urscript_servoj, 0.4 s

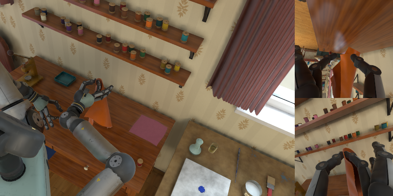R joints 108 -22 -100 100 1 -72 -145, 382 421 1211, 64 76 13, 77 -60 -23, 0, tips 0 -6 145, 23 78 145, 0 6 149, -23 78 145. L joints 27 140 -113 128 30 34 -29, 187 506 920, 68 -31 -67, 43 91 1, 34, tips 0 27 145, 23 -103 129, 0 -25 147, -23 -102 129. Torso joints 679. Camera 225 -409 2016, 33 61 -72, 93 -33 15
servoj([1.8893, -0.3813, -1.7369, 1.7446, 0.0191, -1.2538, -2.5329]) # right
rq_move(255) # right
set_thumb([0.000, -0.006, 0.145]) # right
set_index([0.023, 0.078, 0.145]) # right
set_middle([0.000, 0.006, 0.149]) # right
set_ring([-0.023, 0.078, 0.145]) # right
servoj([0.4769, 2.4370, -1.9732, 2.2427, 0.5200, 0.5994, -0.5133]) # left
rq_move(187) # left
set_thumb([0.000, 0.027, 0.145]) # left
set_index([0.023, -0.103, 0.129]) # left
set_middle([0.000, -0.025, 0.147]) # left
set_ring([-0.023, -0.102, 0.129]) # left
set_torso([0.679])

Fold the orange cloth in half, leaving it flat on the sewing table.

servoj([1.8807, -0.3962, -1.7397, 1.7355, 0.0356, -1.2859, -2.5742]) # right
set_thumb([0.000, 0.006, 0.140]) # right
set_middle([0.000, -0.016, 0.138]) # right
servoj([0.4762, 2.4391, -1.9724, 2.2440, 0.5200, 0.6004, -0.5129]) # left
rq_move(186) # left
set_thumb([0.000, 0.026, 0.145]) # left
set_middle([0.000, -0.026, 0.147]) # left
set_ring([-0.023, -0.102, 0.130]) # left
